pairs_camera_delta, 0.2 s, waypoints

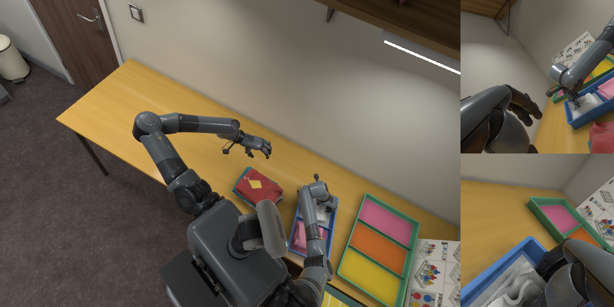R 487 268 1368, -13 49 86, 98 21 2, 25, tips 18 25 124, 25 67 125, 6 66 125, -14 65 121. L 139 8 1237, 36 53 77, -92 6 39, 59, tips 17 -9 123, 27 -84 125, 6 -85 124, -16 -85 121. Base. Camera 2115, 11 -50 -86

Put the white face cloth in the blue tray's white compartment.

R: position x=+1 y=+0 z=-2 rotation rx=-1.5 ry=+6.6 rz=-0.7 grip=+4 thumb thumb_x=-1 thumb_y=-2 thumb_z=+0 index index_x=+0 index_y=+3 index_z=+0 middle middle_x=+0 middle_y=+3 middle_z=+0 ring ring_x=+0 ring_y=+4 ring_z=+0 | L: position x=+0 y=+0 z=+0 grip=+1 thumb thumb_x=+0 thumb_y=+0 thumb_z=+0 index index_x=+0 index_y=+0 index_z=+0 middle middle_x=+0 middle_y=+0 middle_z=+0 ring ring_x=+0 ring_y=+0 ring_z=+0 | base forward=+0 left=+0 turn_left=+0.0
